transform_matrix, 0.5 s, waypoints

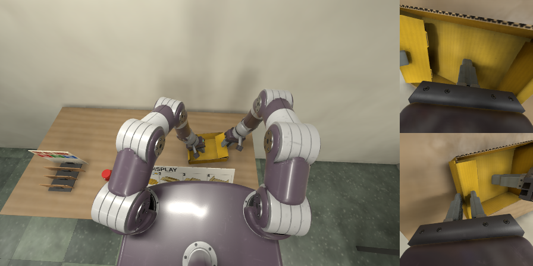R 433 -132 68, -4 38 -92, -10 92 38, 22. L 420 -4 15, 4 -41 -91, -9 91 -41, 0. Base. Camera 5 2 916, 51 1 -86, 3 -100 0
right matrix: -0.994 -0.105 -0.039 0.433 -0.112 0.918 0.380 -0.132 -0.004 0.382 -0.924 0.068; gripper: 0.022
left matrix: -0.995 -0.091 0.039 0.420 -0.099 0.907 -0.409 -0.004 0.002 -0.411 -0.912 0.015; gripper: 0.000
base: 0.000 0.000 0.000

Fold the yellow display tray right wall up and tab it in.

right matrix: -0.994 -0.109 -0.025 0.434 -0.112 0.956 0.271 -0.130 -0.005 0.272 -0.962 0.064
left matrix: -0.995 -0.093 0.034 0.418 -0.099 0.911 -0.401 -0.004 0.006 -0.403 -0.915 0.003
